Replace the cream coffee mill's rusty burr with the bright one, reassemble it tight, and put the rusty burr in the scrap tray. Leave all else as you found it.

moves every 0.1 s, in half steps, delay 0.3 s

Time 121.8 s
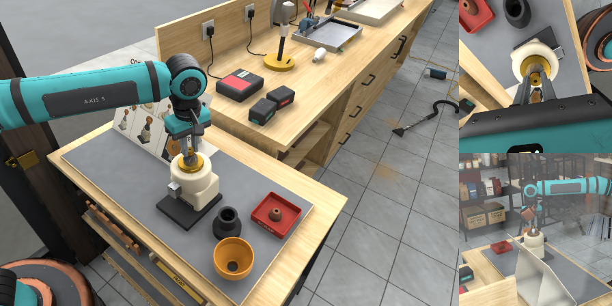C545 R477648398500600500414500449022

R496496500500636500500
R496496500500636500500
R496496500500636500500
R496496500500634500500
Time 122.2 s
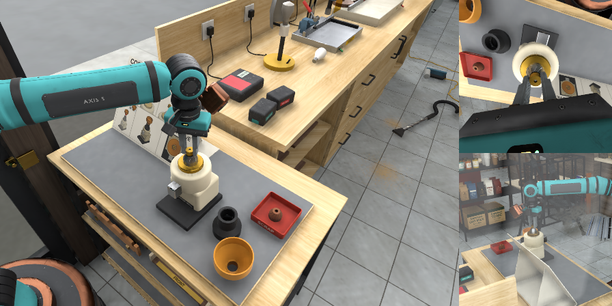C545 R477648398500600500404500529022

R496496500500634500500
R496496500500636500500
R496496500500636500500
R496496500500636500500
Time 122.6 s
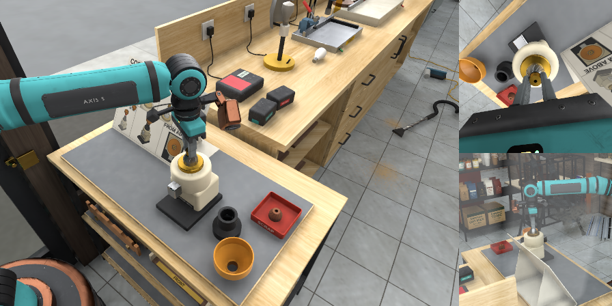C545 R477648398500600500457500590022

R496496500500634500500
R496496500500634500500
R496496500500634500500
R496496498500636500500
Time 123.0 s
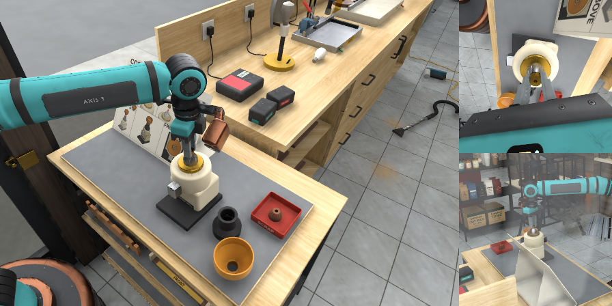C545 R477648398500600500539500592022

R496496498500636500500
R496496498500636500500
R496496500500634500500
R496496500500634500500
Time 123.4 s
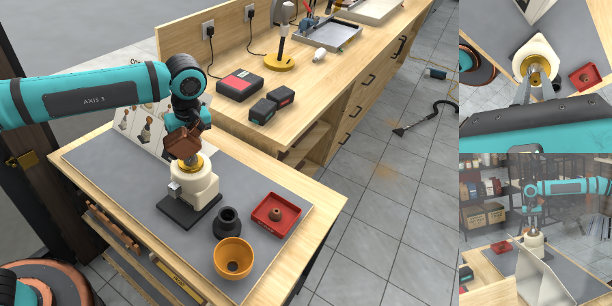C545 R477648398500600500594500533022

R496496500500628500500
R496496500500590500500
hold
hold
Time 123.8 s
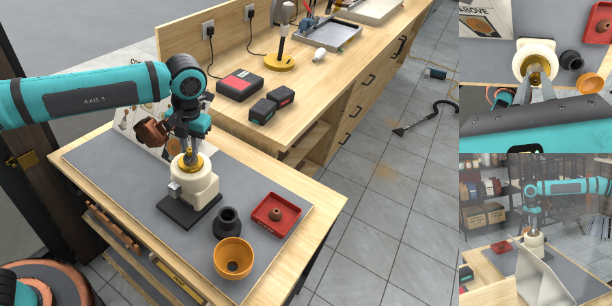C545 R477648398500600500588500453022

hold
R496496498500500500500
R496496498500498500515
R496496498500492500508
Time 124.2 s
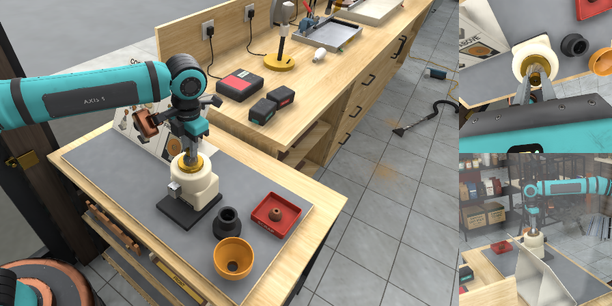C545 R477648398500600500571500429022

R498498500500478500500
R498498500500440500500
R498498500500402500500
R498496500500376500500
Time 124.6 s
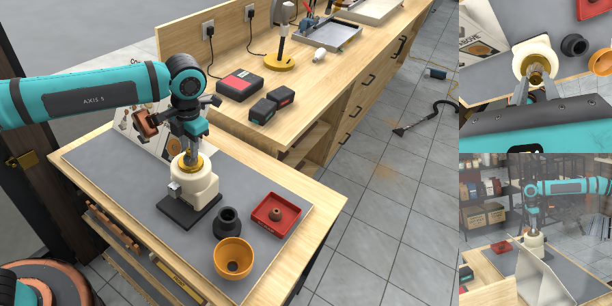C545 R477648398500600500572500431030

R498496500500366500500
R498498500500364500500
R496498498500364498500
R496498498500366498500
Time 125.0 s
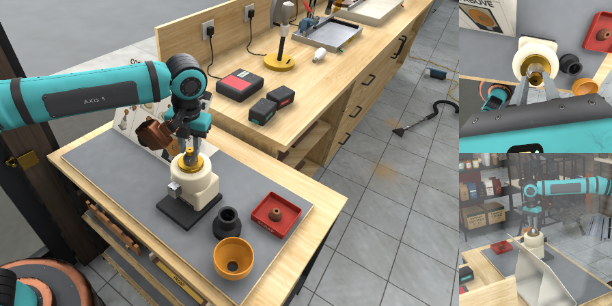C545 R477648398500600500599500483030

R496496498500366498500
R498496500500366500500
R498498500500364500500
R498498500500364500500
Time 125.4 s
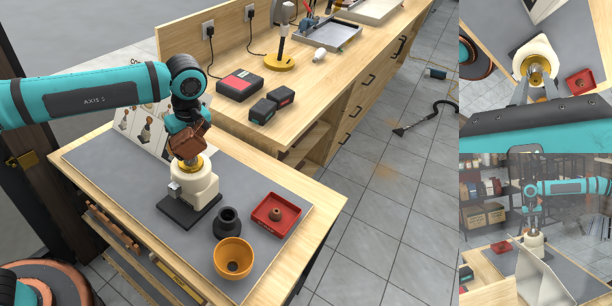C545 R477648398500600500579500562030

R496498500500364498500
R496496500500366498500
R496496498502366498500
R498496498502366500500
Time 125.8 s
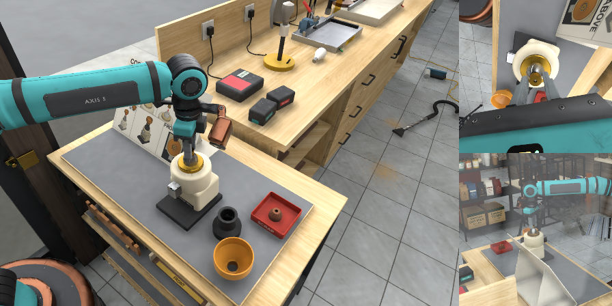C545 R477648398499600500507500600030

R498498498500366500500
R498498500500364500500
R496498500500364500500
R496496500500364500500
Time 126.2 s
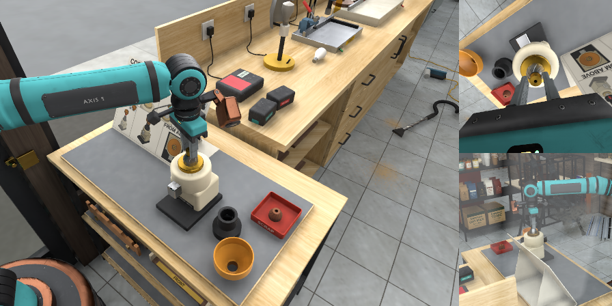C545 R477648398500600500431500572030

R498496500500366500500
R498496500500366500500
R498498498500366502500
R498498498500364502500
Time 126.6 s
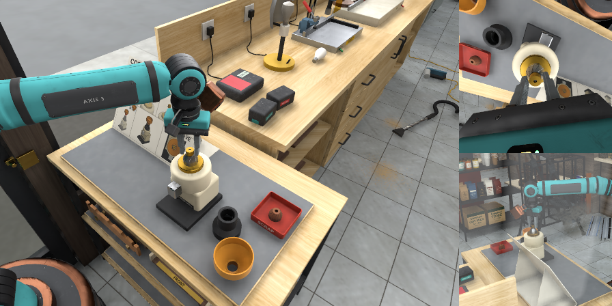C545 R477648398501600500400501497030

R498498498500364502500
R496496500500364500500
R496496500500374500500
R496496500500412500500
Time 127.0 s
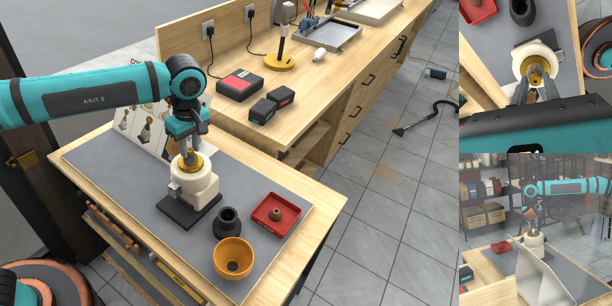C545 R477648398500600500435500424030

R498498500500456502500
hold
hold
hold
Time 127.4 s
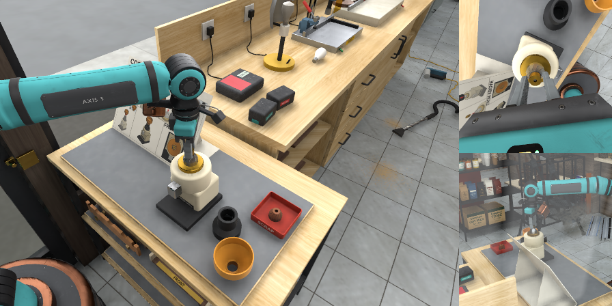C545 R477648398500600500498500400030

R496496498500508500482
R496496498500522498500
R498496500500560498500
R498496500500598500500
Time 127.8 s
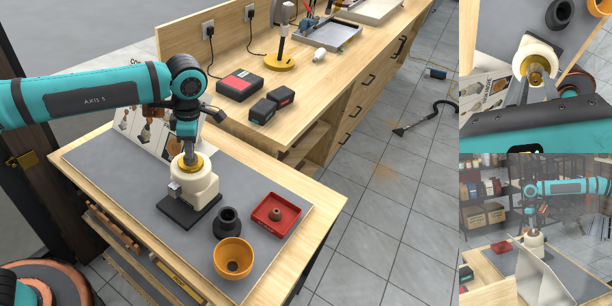C545 R477648398500600500500500400030

R498496500500624500500
R498496500500634500500
R498496498500636498500
R498496498500636498500
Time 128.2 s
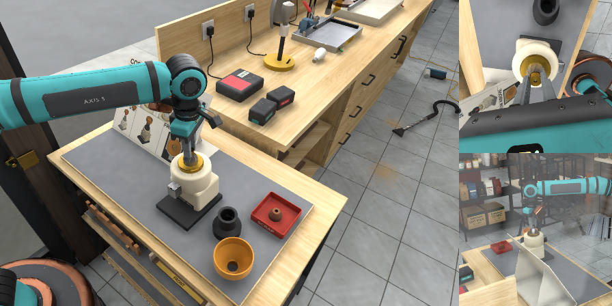C545 R477648398500600500460500408022

R498496498500634500500
R496496498500634500500
R496496498500634498500
R496496498500636500500
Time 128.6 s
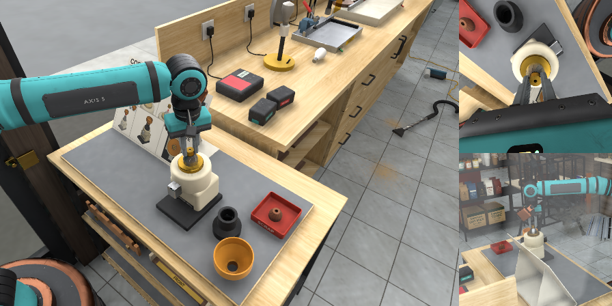C545 R477648398500600500405500468022

R496496498500636500500
R496496498498636500500
R496496498500634500500
R496496500500634500500
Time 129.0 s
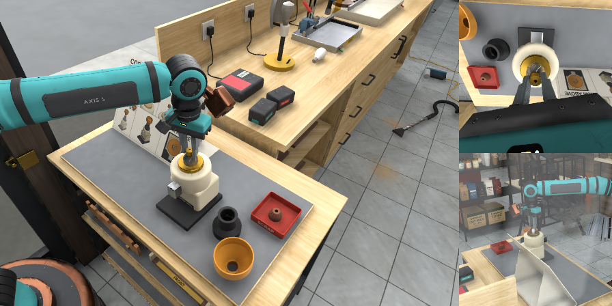C545 R477648398500600501413500548022

R496496500500636500500
R496496500500636500500
R496496498500636500500
R496496498500634500500
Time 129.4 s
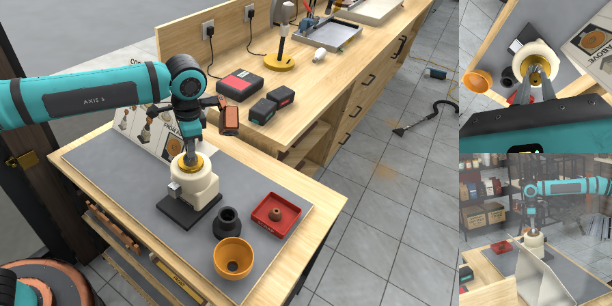C545 R477648398500600500477500597022

R496496498500634500500
R496496500500634500500
R496496500500636500500
R496496500500636500500
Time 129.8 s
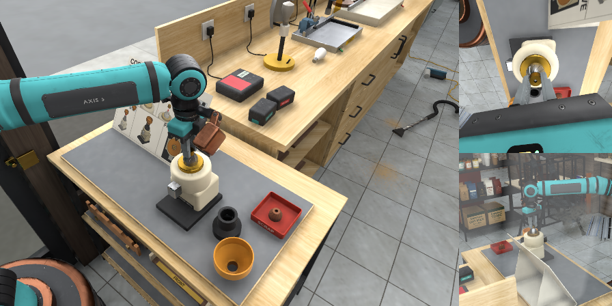C545 R477648398500600500557500582022

R496496500500636500500
R496496500500634500500
R496496500500634500500
R498496500500628500500
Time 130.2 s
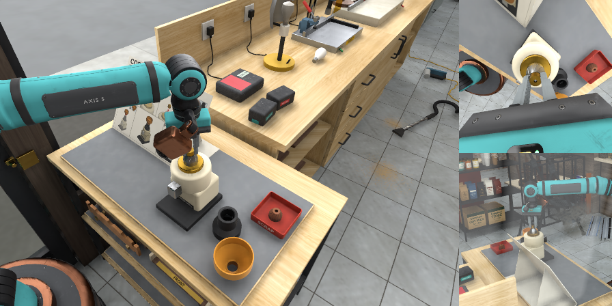C545 R477648398500600500599500513022

R498496500500590500500
hold
hold
hold
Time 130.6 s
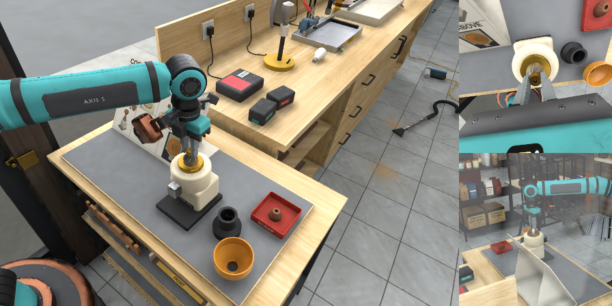C545 R477648398500600500578500437022

hold
R498496500500492500514
R498496500500478500508
R496498500500440500500
R496498498500402500500
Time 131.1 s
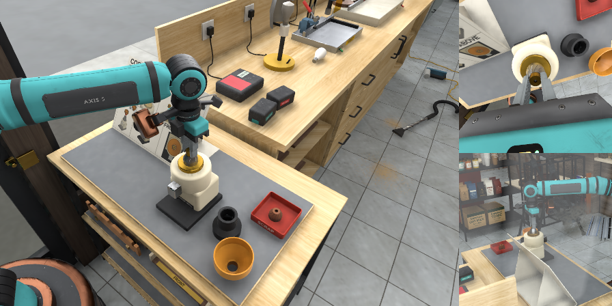C545 R477648398500600500571500429022

R496498498500376500500
R498496498500366500500
R498496500500364500500
R498496500500364500500
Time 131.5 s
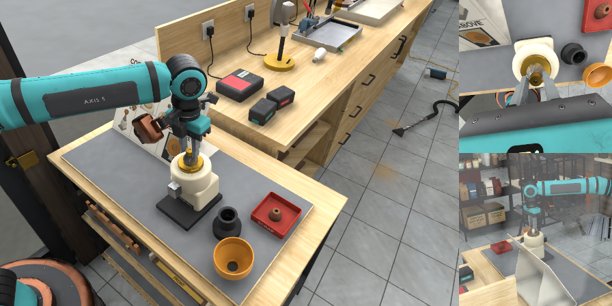C545 R477648398500600500589500454030

R496498500500366500500
R496498500500366498500
R496498500500366498500
R496496498500364498500
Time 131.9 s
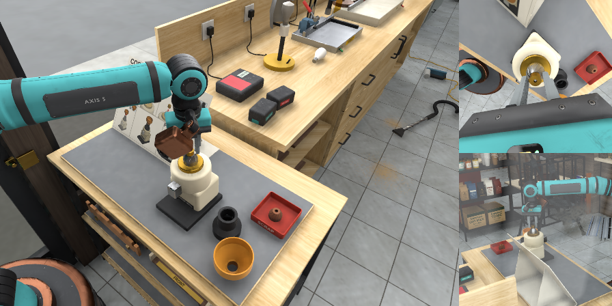C545 R477648398499600500594501535030

R498496498500364500500
R498496498500366500500
R498498500500366500500
R496498500502366500500
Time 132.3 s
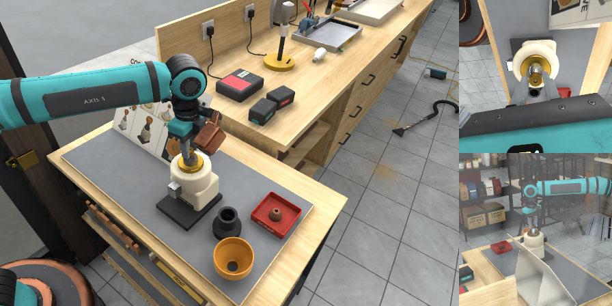C545 R477648398500600500538500593030

R496498500502364500500
R498496498502364500500
R498496498500364500500
R498496500500366500500
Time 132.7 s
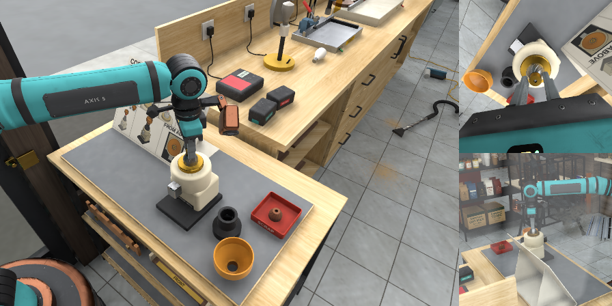C545 R477648398500600499457500590030

R496498500500366500500
R496498500502366500500
R498498498502364500500
R498496498500364500500
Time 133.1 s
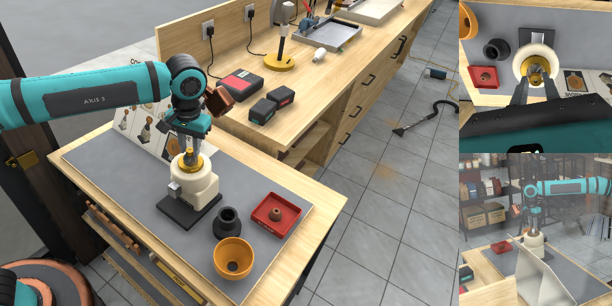C545 R477648398500600499404500528030

R498496500500366500500
R496496500500366500500
R498498500500366502500
R498498498500372502500
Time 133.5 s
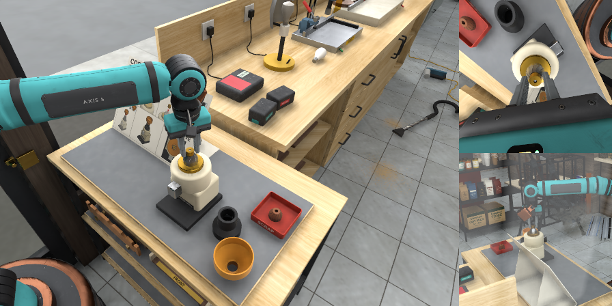C545 R477648398501600500415501447030

R498498500500410502500
hold
hold
hold
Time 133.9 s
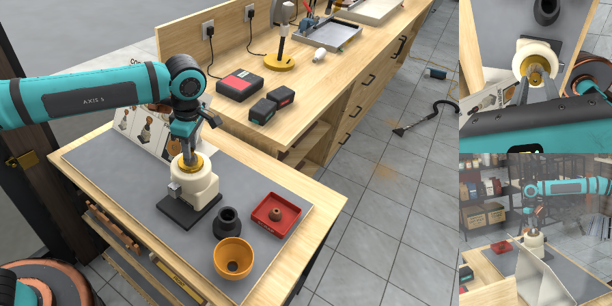C545 R477648398500600500480500402030

hold
R498496498500508498482
R498496498500522498500
R496496500500560500500
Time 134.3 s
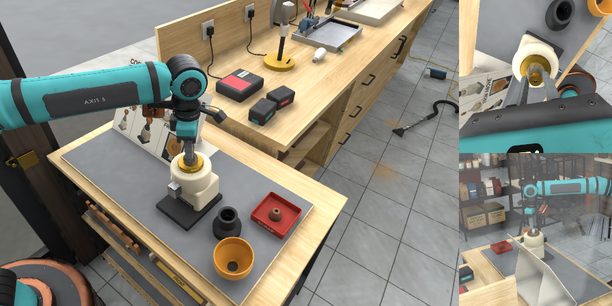C545 R477648398499600500500500400030

R496496500500598500500
R496496500500624500500
R496496500500634500500
R496496500500634500500
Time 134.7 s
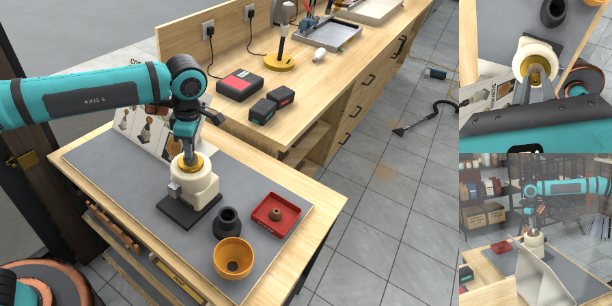C545 R477648398500600500478500402022

R496496500500634500500
R496496500500634500500
R498496500500636500500
R498496500500636500500
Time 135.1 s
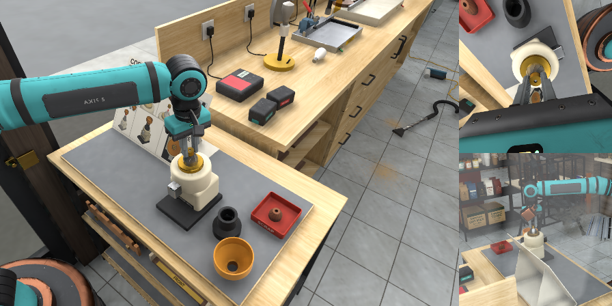C545 R477648398500600501414500449022

R498496500500636500500
R498496500500634500500
R496496500500634500500
R496496500500636500500
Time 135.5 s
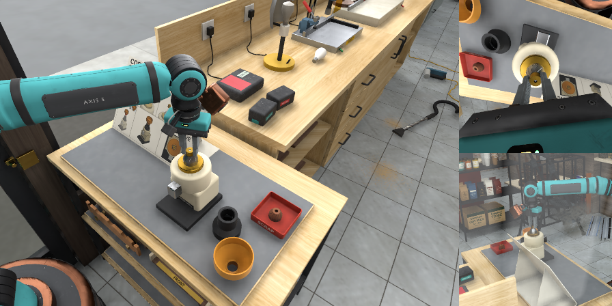C545 R477648398500600500404500529022

R496496500500636500500
R496496500500636500500
R498496500500634500500
R498496500500634500500
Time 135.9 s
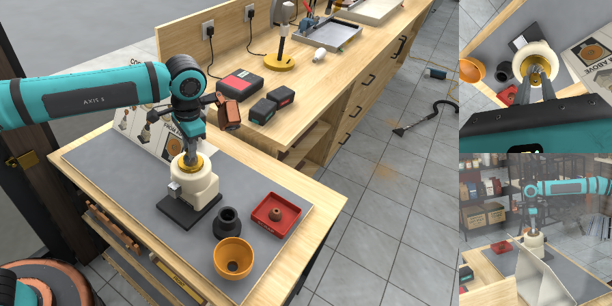C545 R477648398500600500458500591022

R498496498500634500500
R498496498500636500500
R496496498500636500500
R496496500500636500500
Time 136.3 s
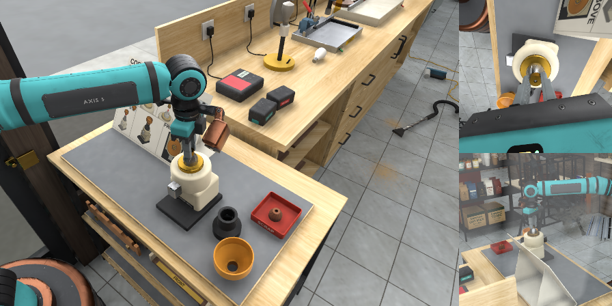C545 R477648398500600500538500592022

R496496500500634500500
R496496500500634500500
R496496500500634500500
R496496498500636500500
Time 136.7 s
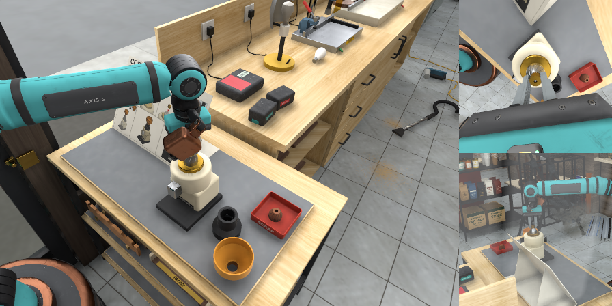C545 R477648398500600500594500533022

R496496498500628500500
R496496498500590500500
hold
hold
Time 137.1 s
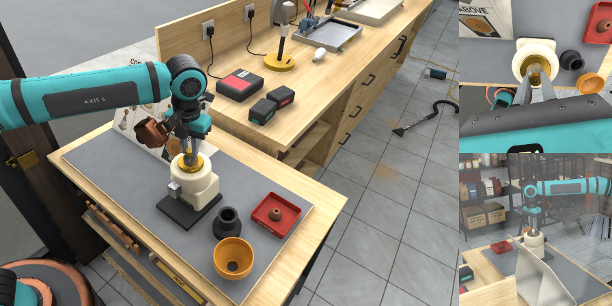C545 R477648398500600500588500453022

R496496500500502500500
hold
hold
R496496498500492500514
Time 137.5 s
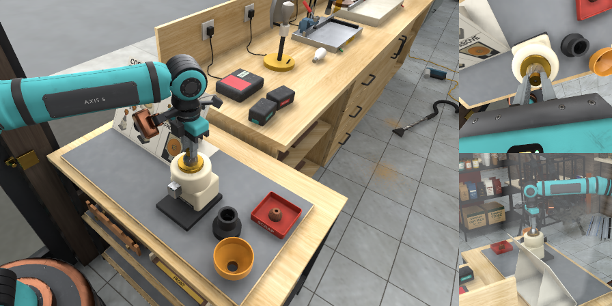C545 R477648398500600500571500429022

R496496498500478500508
R496496498500442500500
R498498500500408500500
R498498500500384500500
R498498500500376500500
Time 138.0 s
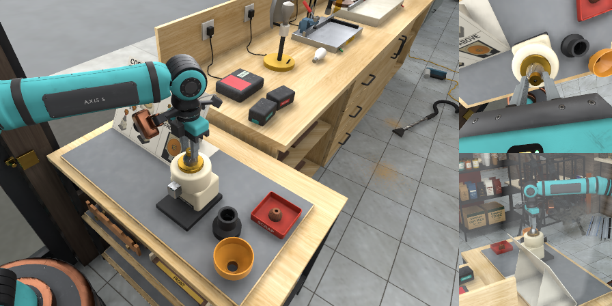C545 R477648398500600500573500432030

R498498500500374500500
R498498500500374498500
R498498500500374498500
R496496498500376498500
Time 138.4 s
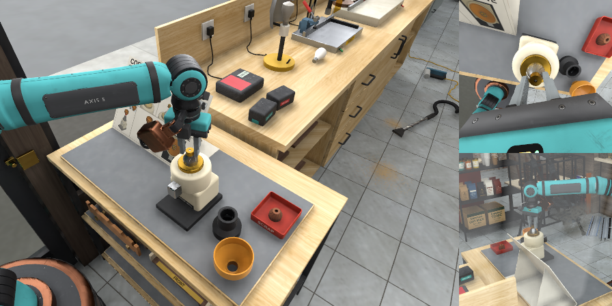C545 R477648398500600500599500488030

R496496498500376500500
R496496500500376500500
R498498500500374500500
R498498500500374498500
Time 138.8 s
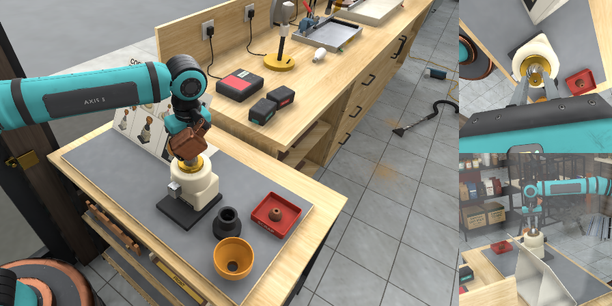C545 R477648398500600500579500561030

R498498498500376498500
R496496498500376498500
R496496500500376500500
R496496500500374500500
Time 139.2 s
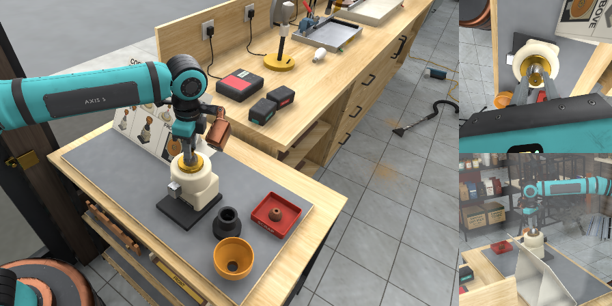C545 R477648398500600500513500599030

R498498500500374500500
R498498498502374500500
R498498498502376500500
R498496500500376500500
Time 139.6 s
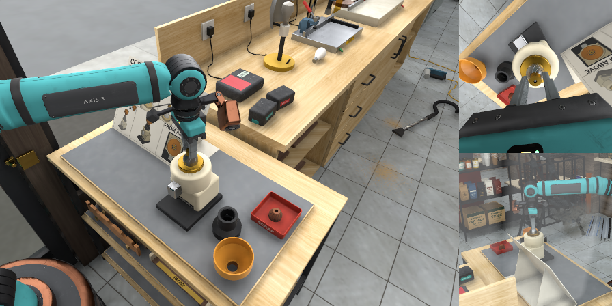C545 R477648398500600499441501580030

R496496500500376500500
R496496500500374500500
R498498498500374502500
R498498498500382502500
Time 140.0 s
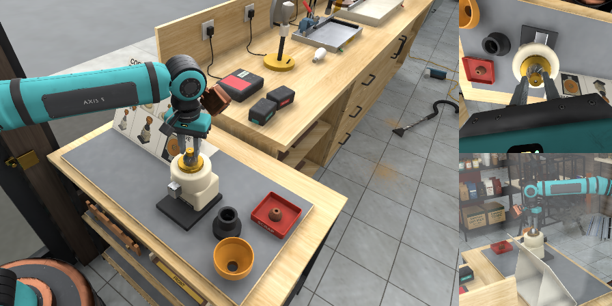C545 R477648398501600500401500516030

R498498500500418502500
hold
hold
hold
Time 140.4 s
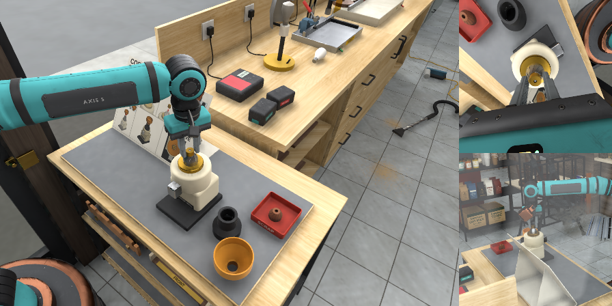C545 R477648398500600500418500443030

hold
R496496500500508500482
R498496500500520498500
R498496500500554498500
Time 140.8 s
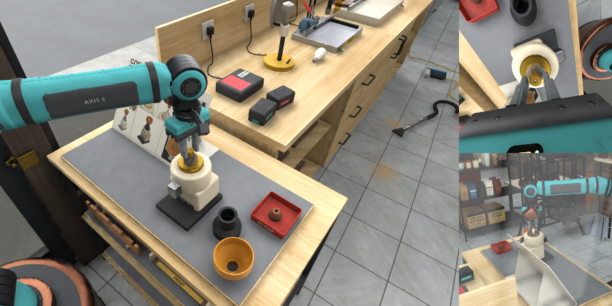C545 R477648398500600500429500429030

R498496498500590498500
R496496498500612500500
R496496498500620498500
R496496500500622498500
